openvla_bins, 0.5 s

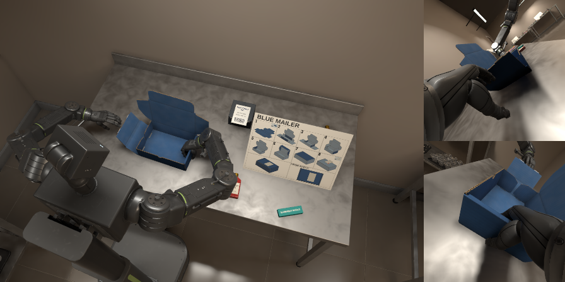R -110 77 1604, -7 66 75, -94 -29 17, 18, tips 12 24 105, 17 53 105, 3 57 105, -10 52 102, -24 54 92. L -487 -71 1622, 56 47 68, -82 21 53, 70, tips 13 1 104, 18 -80 105, 3 -82 105, -11 -83 102, -23 -80 90. Base. Camera 1444, 0 -50 -87

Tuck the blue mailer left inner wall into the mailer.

128 128 128 128 128 128 12 128 128 128 128 128 128 128 128 128 128 128 128 128 128 128 178 137 114 127 140 149 217 128 129 128 128 128 128 128 130 128 128 128 128 128 128 128 128 128 128
